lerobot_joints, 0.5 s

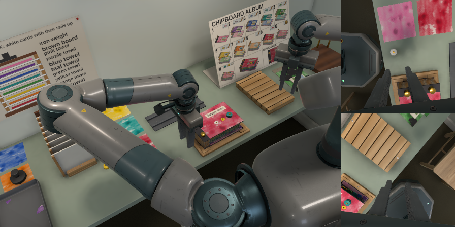R joints 87 52 -74 124 -84 102 -59, 492 -252 166, 0 1 -100, -74 -67 0, 32. L joints 105 40 -107 132 -87 77 11, 451 161 107, 1 -1 -100, 98 20 1, 36. Torso joints 626. Camera -182 380 966, 66 -18 -73, -33 -94 -7
{"right_j1.pos": 86.6, "right_j2.pos": 51.9, "right_j3.pos": -74.1, "right_j4.pos": 124.3, "right_j5.pos": -84.2, "right_j6.pos": 101.7, "right_j7.pos": -59.3, "right_grip.pos": 25, "left_j1.pos": 104.7, "left_j2.pos": 40.0, "left_j3.pos": -106.8, "left_j4.pos": 131.6, "left_j5.pos": -86.9, "left_j6.pos": 76.9, "left_j7.pos": 11.1, "left_grip.pos": 28, "t1.pos": 625.9}

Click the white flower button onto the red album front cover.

{"right_j1.pos": 86.6, "right_j2.pos": 51.8, "right_j3.pos": -74.2, "right_j4.pos": 124.3, "right_j5.pos": -84.3, "right_j6.pos": 101.8, "right_j7.pos": -59.2, "right_grip.pos": 25, "left_j1.pos": 97.1, "left_j2.pos": 45.4, "left_j3.pos": -111.9, "left_j4.pos": 134.0, "left_j5.pos": -98.4, "left_j6.pos": 74.5, "left_j7.pos": 10.2, "left_grip.pos": 28, "t1.pos": 626.2}
